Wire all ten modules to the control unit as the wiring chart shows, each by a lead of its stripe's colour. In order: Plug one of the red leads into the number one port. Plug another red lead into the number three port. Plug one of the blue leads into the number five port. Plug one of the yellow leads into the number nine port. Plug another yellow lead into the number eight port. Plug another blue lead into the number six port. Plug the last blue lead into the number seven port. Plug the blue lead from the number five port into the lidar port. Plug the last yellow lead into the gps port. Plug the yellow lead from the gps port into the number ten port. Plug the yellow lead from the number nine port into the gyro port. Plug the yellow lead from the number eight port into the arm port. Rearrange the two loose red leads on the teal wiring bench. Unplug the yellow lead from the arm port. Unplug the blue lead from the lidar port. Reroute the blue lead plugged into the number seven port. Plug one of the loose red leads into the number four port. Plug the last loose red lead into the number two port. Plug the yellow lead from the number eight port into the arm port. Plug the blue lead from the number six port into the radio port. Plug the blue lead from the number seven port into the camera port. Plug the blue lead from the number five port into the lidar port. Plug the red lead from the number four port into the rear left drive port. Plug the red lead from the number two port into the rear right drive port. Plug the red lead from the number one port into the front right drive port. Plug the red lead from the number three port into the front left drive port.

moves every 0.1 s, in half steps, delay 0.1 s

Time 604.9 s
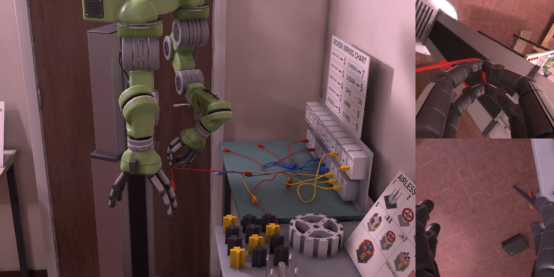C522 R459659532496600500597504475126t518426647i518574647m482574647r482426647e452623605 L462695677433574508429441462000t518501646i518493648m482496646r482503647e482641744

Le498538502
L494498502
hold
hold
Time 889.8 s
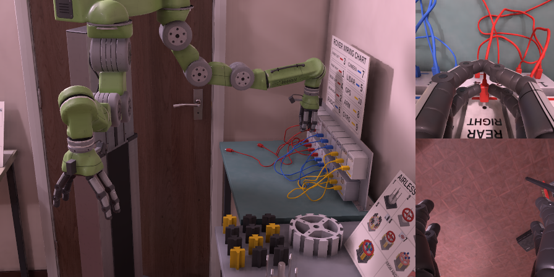C522 R425658530496600500594504466126t518426647i518574647m482574647r482426647e425623603 L604699767497600500482499598000t519501646i518495647m482489646r482512646e531635749

L504498502t500472480i500542466m500540472r500460472
L506498502m500541472r500459472
L506498500
L506498500
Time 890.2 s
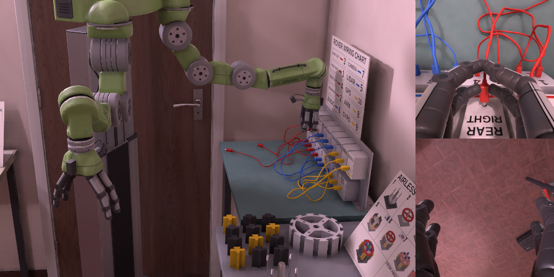C522 R425658530496600500594504466126t518426647i518574647m482574647r482426647e425623603 L606699767496600500482499598000t519501646i518495647m482489646r482512646e532634749

Le510508502
L502498502500500500500
hold
L500498500
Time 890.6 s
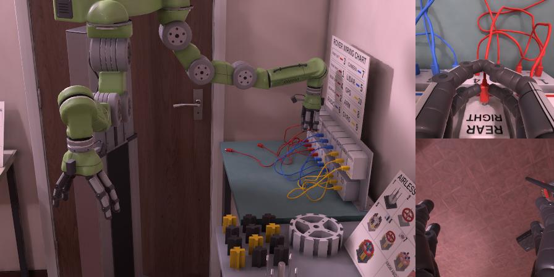C522 R425658530496600500594504466126t518426647i518574647m482574647r482426647e425623603 L606699767496600500482499598000t519501646i518495647m482489646r482512646e533634749

L500498500
hold
L502496500
L506496500
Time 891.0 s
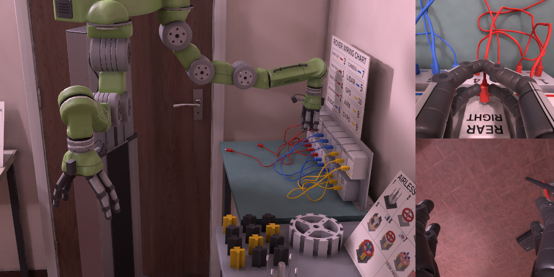C522 R425658530496600500594504466126t518426647i518574647m482574647r482426647e425623603 L606699767496600500482499598000t519501646i518495647m482489646r482512646e533634749

L508496502
L508498502
L510498502
L512496502
